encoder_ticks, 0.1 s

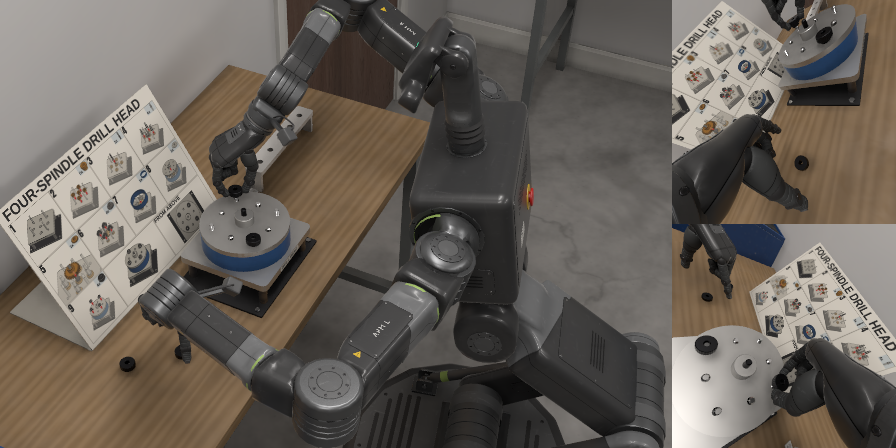R joints 123 27 -97 112 -101 65 -118, 473 15 142, 0 1 -100, 87 50 0, 12, tips 15 28 124, 15 64 125, 7 45 62, -11 43 56, -22 42 51. L joints 112 74 -99 102 114 -60 -35, 485 312 69, 0 0 -100, -53 85 0, 72, tips 15 12 123, 15 -106 124, 6 -44 74, -10 -40 66, -21 -39 60. Torso joints 182. Camera -45 1357 1391, 17 -71 -68, -97 -23 0
3449,2350,942,3320,899,2784,703,12,15,28,124,15,64,125,7,45,62,-11,43,56,-22,42,51,3321,2889,918,3211,3347,1361,1652,72,15,12,123,15,-106,124,6,-44,74,-10,-40,66,-21,-39,60,182

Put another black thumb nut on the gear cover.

3448,2349,941,3320,897,2783,704,0,16,38,122,17,54,122,7,45,62,-11,43,56,-21,41,51,3321,2889,918,3211,3347,1361,1652,72,15,12,123,15,-106,124,6,-44,74,-10,-40,66,-21,-39,60,182
